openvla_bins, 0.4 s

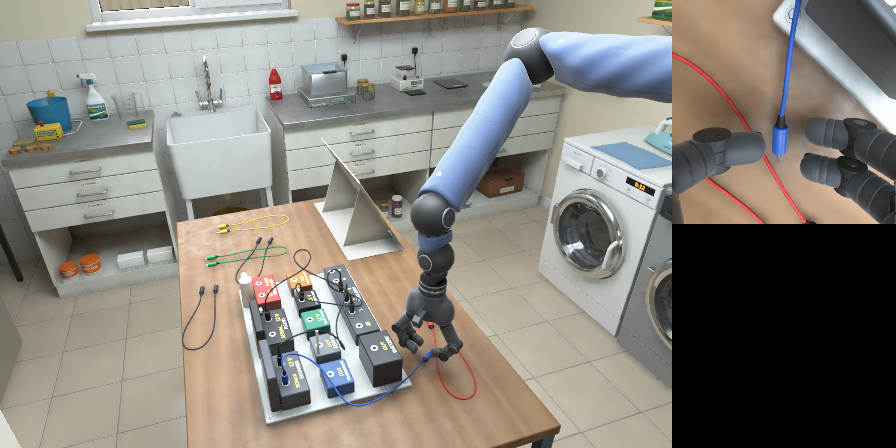R 211 300 1156, 0 88 48, -81 -28 51, 26, tips 0 -25 158, 15 23 160, -15 24 160. Base. Camera 871, -3 -87 -50

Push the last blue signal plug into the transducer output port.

125 148 135 130 132 124 43 128 128 128 128 128 128 128 128 128 128 128 128
